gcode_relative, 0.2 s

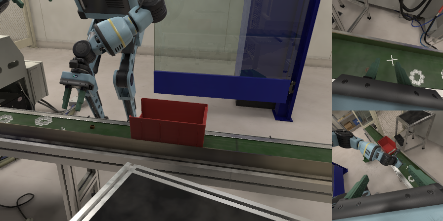R 450 -87 826, 23 77 -60, 92 -37 -12, 110. L 612 93 491, 60 -5 -80, -6 -100 1, 42. Camera 1401 580 912, -88 -16 -44, -19 98 2

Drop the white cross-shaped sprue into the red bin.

T2 G91 G1 X2.5 Y-19.4 Z-7.0 A0.3 B-0.4 C-5.2 S41.9
